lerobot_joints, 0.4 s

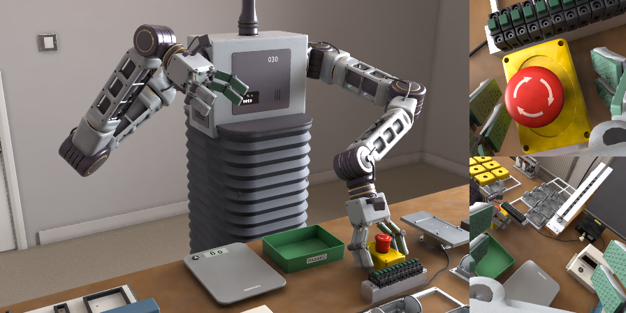R joints 10 55 27 136 -102 81 6, 498 -319 405, 76 41 -50, 49 -87 2, 112. L joints 77 18 -95 82 48 -69 -105, 683 -12 35, 51 1 -86, 1 -100 -1, 96. Torso joints 305. Camera 1443 -804 640, -84 44 -32, 47 88 -1
{"right_j1.pos": 10.0, "right_j2.pos": 54.9, "right_j3.pos": 27.0, "right_j4.pos": 136.5, "right_j5.pos": -101.7, "right_j6.pos": 81.0, "right_j7.pos": 6.2, "right_grip.pos": 100, "left_j1.pos": 76.6, "left_j2.pos": 17.7, "left_j3.pos": -95.2, "left_j4.pos": 82.3, "left_j5.pos": 48.0, "left_j6.pos": -69.2, "left_j7.pos": -104.8, "left_grip.pos": 86, "t1.pos": 305.0}

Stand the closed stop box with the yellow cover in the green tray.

{"right_j1.pos": 10.0, "right_j2.pos": 54.9, "right_j3.pos": 27.0, "right_j4.pos": 136.5, "right_j5.pos": -101.7, "right_j6.pos": 81.0, "right_j7.pos": 6.1, "right_grip.pos": 100, "left_j1.pos": 76.5, "left_j2.pos": 17.5, "left_j3.pos": -95.2, "left_j4.pos": 82.1, "left_j5.pos": 47.8, "left_j6.pos": -69.4, "left_j7.pos": -104.4, "left_grip.pos": 50, "t1.pos": 305.0}
